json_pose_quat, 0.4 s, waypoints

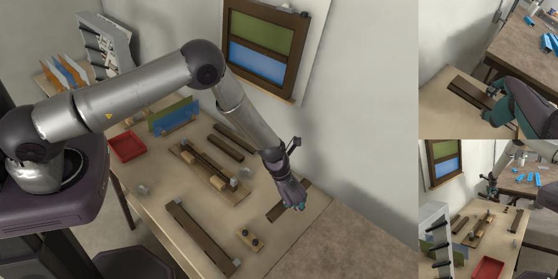R 687 11 85, 8 23 -97, 51 -85 -16, 26, tips 15 27 124, 23 68 125, 6 68 125, -10 43 56, -22 42 51. Camera 316 -446 845, 15 72 -68, 98 -20 0
{"arm": {"position": [0.687, 0.011, 0.085], "rotation": [0.100, -0.959, -0.257, -0.068], "gripper": 0.026, "thumb": [0.015, 0.027, 0.124], "index": [0.023, 0.068, 0.125], "middle": [0.006, 0.068, 0.125], "ring": [-0.010, 0.043, 0.056], "little": [-0.022, 0.042, 0.051]}}

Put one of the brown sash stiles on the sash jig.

{"arm": {"position": [0.642, 0.045, 0.129], "rotation": [0.267, -0.912, -0.187, -0.250], "gripper": 0.012, "thumb": [0.019, 0.062, 0.108], "index": [0.021, 0.048, 0.119], "middle": [0.005, 0.049, 0.117], "little": [-0.021, 0.041, 0.052]}}
